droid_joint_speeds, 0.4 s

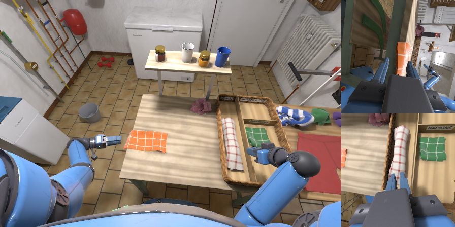R joints 38 -9 138 28 -109 -38, 388 -328 185, 50 18 -85, 27 -96 -5, 13. L joints 48 23 40 62 -103 -42, 460 355 1, 37 -87 -32, 0 -34 94, 50. Torso joints 701. Base. Head 6 54. Camera 103 8 817, 58 6 -81, 10 -99 0

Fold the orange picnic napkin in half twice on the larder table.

[0.00, 0.00, 0.00, 0.00, 0.00, 0.00, 0.86, -0.07, -0.07, 0.10, 0.04, 0.04, 0.06, 0.47, 0.000, 0.000, 0.000, 0.000, 0.00, 0.00]
